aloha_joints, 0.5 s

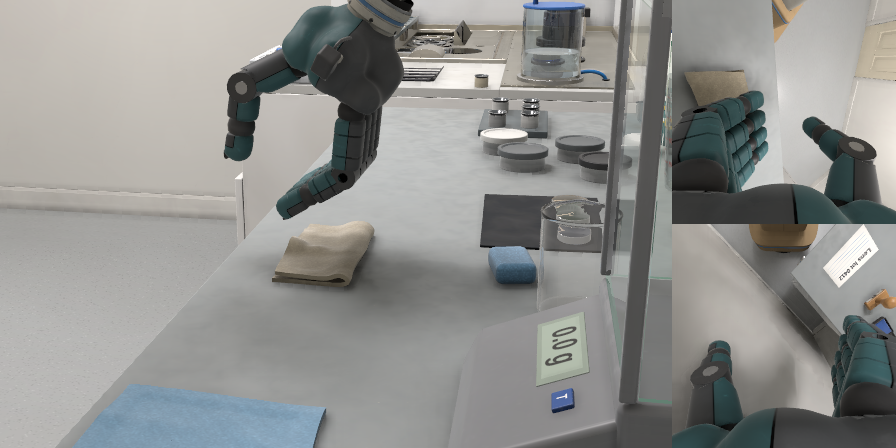R joints 56 -12 63 0 -115 -66, 598 12 1140, 0 0 -100, 0 100 0, 156, tips 0 -96 181, 43 93 184, 14 93 184, -14 93 184, -43 93 184. L joints -54 81 78 108 -75 2, -57 644 1002, -40 -39 -83, -61 -56 56, 54, tips 0 42 180, 43 -38 184, 14 -38 184, -14 -38 184, -43 -38 184. Torso joints 734. Camera 789 168 1251, -80 52 -31, 55 84 -1
[-0.943, 1.414, 1.370, 1.880, -1.306, 0.035, 0.35, 0.000, 0.042, 0.180, 0.043, -0.038, 0.184, 0.014, -0.038, 0.184, -0.014, -0.038, 0.184, -0.043, -0.038, 0.184, 0.981, -0.205, 1.098, 0.004, -2.014, -1.155, 1.00, 0.000, -0.096, 0.181, 0.043, 0.093, 0.184, 0.014, 0.093, 0.184, -0.014, 0.093, 0.184, -0.043, 0.093, 0.184, 0.734]

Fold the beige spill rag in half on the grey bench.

[-1.089, 1.563, 1.419, 2.061, -1.266, -0.008, 0.35, 0.000, 0.042, 0.181, 0.043, -0.039, 0.184, 0.014, -0.038, 0.184, -0.014, -0.038, 0.184, -0.043, -0.039, 0.184, 0.980, -0.206, 1.100, 0.003, -2.015, -1.154, 1.00, 0.000, -0.096, 0.181, 0.043, 0.093, 0.184, 0.014, 0.093, 0.184, -0.014, 0.093, 0.184, -0.043, 0.093, 0.184, 0.734]
